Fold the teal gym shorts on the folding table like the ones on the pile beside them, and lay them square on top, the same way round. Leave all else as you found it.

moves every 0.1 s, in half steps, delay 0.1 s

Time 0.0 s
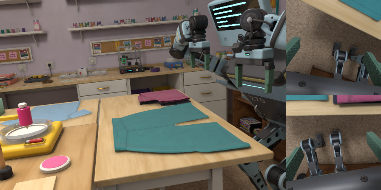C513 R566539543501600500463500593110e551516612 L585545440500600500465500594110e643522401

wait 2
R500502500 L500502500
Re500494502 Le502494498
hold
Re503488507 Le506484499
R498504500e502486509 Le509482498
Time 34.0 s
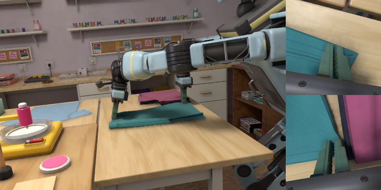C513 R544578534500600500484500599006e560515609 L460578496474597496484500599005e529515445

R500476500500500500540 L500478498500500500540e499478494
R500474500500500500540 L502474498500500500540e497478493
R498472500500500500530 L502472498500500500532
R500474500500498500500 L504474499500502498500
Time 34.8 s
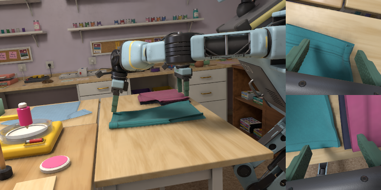C513 R544567534499600500477500597080e560509609 L462567495476597497492501600080e528508441

R488476498500476500500 L524476480495528495500
R488476498500474498500 L529476475495530493500
R484476497500474500500 L532476472495532493500
R482478498500474500500 L537478469495532493500e502478441
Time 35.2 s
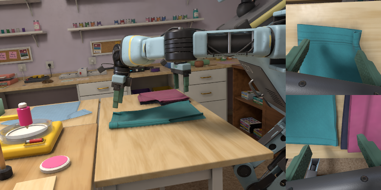C513 R541561533500600500459500591080e559506609 L468562490479598498514505599080e527504432

R480480498500472500500 L542478465495532493500
R478480496500470500500 L544480464495532493500
R476482495502472500500 L546482464495534493500
R475484495502472500500 L547484467493534493500
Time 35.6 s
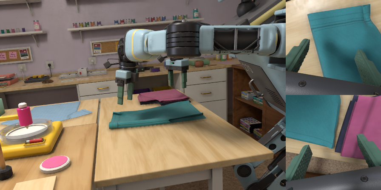C513 R536557533499600500440500580080e558504607 L477557483483599500539507592080e527500420

R475486495500470500500 L547488471493534493500
R476488495500470500500 L542490476494534491500
R477492493500470500500 L538490481496534491500e505490475
R479494494500472500500e490492488 L537492487497534493500e509488477
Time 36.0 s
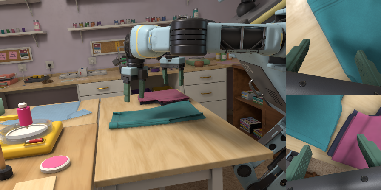C513 R531554531499600500424499565080e556503605 L487554477489599499562508578080e529499410

R479494494500472500500 L536494491497532495500
R477492491500472500500 L536494495499530496500
R479498492500472500500 L536498493499530496500
R477496491500474500500 L532496494499530496500
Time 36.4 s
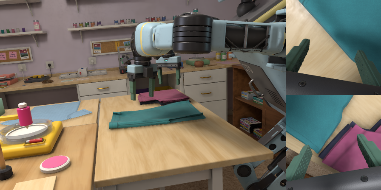C513 R526553529500600500412500547080e554502602 L495553475492600500579506561080e530497405

R477496491500474500500 L533496496499530496500
R479496492500474500500 L533496496499528496500
R479498492502476500500 L531496498499526496500
R480498490502476500500 L531498500499526496500
